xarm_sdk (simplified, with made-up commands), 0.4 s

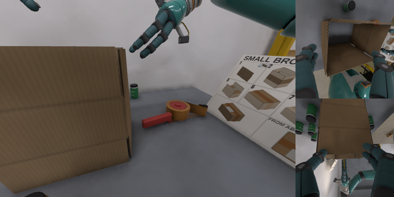R 499 26 1071, -23 73 -64, -95 -30 0, 86, tips 0 -52 146, 12 50 147, -12 51 147. L 433 285 1118, 10 -41 -91, 24 -87 42, 126, tips 0 75 146, 12 -74 146, -12 -74 146. Base. Head 0 26. Camera 200 0 1070, 90 0 -44, 0 -100 0
right.set_servo_cartesian([498.8, 25.8, 1071.4, 179.8, 49.8, -72.7])
right.set_gripper_position(577)
right.move_thumb(0.0, -52.1, 145.9)
right.move_index(11.5, 50.3, 147.0)
right.move_middle(-11.5, 50.8, 146.8)
left.set_servo_cartesian([433.1, 285.5, 1117.6, 155.1, 0.5, 15.4])
left.set_gripper_position(850)
left.move_thumb(0.0, 75.2, 145.5)
left.move_index(11.5, -73.9, 146.4)
left.move_middle(-11.5, -74.0, 146.4)
base.move(0.0, 0.0, 0.0)
head.move(-0.1, 25.9)

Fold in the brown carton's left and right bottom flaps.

right.set_servo_cartesian([492.8, 80.9, 1049.7, 179.3, 47.5, -71.3])
right.set_gripper_position(579)
right.move_thumb(0.0, -52.3, 145.9)
right.move_index(11.5, 50.0, 146.6)
right.move_middle(-11.5, 51.2, 146.9)
left.set_servo_cartesian([444.0, 252.1, 1081.2, 155.1, 0.5, 18.0])
left.move_thumb(0.0, 74.7, 145.9)
left.move_index(11.5, -73.9, 146.7)
left.move_middle(-11.5, -74.9, 146.7)
base.move(-0.1, 0.2, 0.0)
